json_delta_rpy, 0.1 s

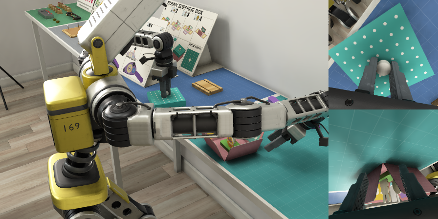R 507 -191 45, -51 44 -74, -66 -75 0, 51. L 315 250 58, 0 0 -100, 76 65 0, 20. Base. Camera -92 -1053 713, 26 84 -47, 95 -32 -5

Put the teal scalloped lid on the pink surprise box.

{"left": {"position": {"x": 0.7, "y": -3.6, "z": 9.7}, "rotation": {"roll": -0.4, "pitch": -0.2, "yaw": 0.1}, "grip": 0.11}}
